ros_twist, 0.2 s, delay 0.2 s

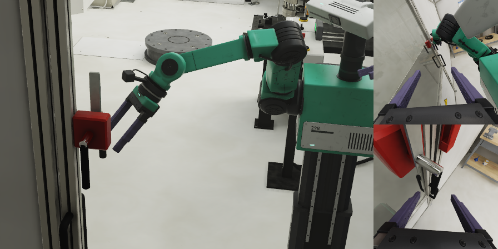R 402 -589 1330, 31 -57 -76, -86 -52 4, 80. L 268 14 1503, 26 -92 -29, -93 -16 -33, 80. Camera 1711 -225 2073, -88 -12 -46, -15 99 3

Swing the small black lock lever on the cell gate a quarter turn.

right_twist: {linear: {x: -0.105, y: 0.040, z: 0.074}, angular: {x: 0.00, y: 0.00, z: 0.00}}
right_gripper: {position: 0.080}
left_twist: {linear: {x: 0.000, y: 0.001, z: 0.000}, angular: {x: 0.00, y: 0.00, z: 0.00}}
left_gripper: {position: 0.080}
